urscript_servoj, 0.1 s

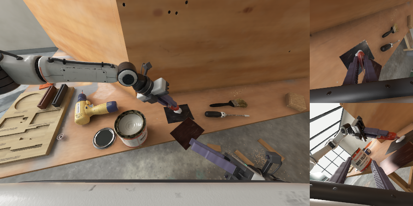R joints 27 89 -101 132 42 50 -137, 255 -139 991, 51 86 6, 49 -24 -84, 61. L joints 92 27 -104 104 96 -35 63, 446 -83 970, 9 -66 -75, -19 -75 64, 16. Torso joints 402. Base. Head 0 52. Camera 145 0 1364, 62 0 -78, 0 -100 0
servoj([0.4741, 1.5455, -1.7656, 2.3006, 0.7389, 0.8701, -2.3866]) # right
rq_move(134) # right
servoj([1.6119, 0.4775, -1.8195, 1.8131, 1.6668, -0.6157, 1.1042]) # left
rq_move(223) # left
set_torso([0.402])
set_base([0.000, 0.000, 0.0000])
set_head([0.0002, 0.9007])

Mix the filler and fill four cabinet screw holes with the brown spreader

servoj([0.3765, 1.5157, -1.8334, 2.2902, 0.8996, 1.0045, -2.3604]) # right
servoj([1.6126, 0.4778, -1.8200, 1.8141, 1.6657, -0.6153, 1.1055]) # left
rq_move(225) # left
set_base([0.000, 0.000, 0.0002])
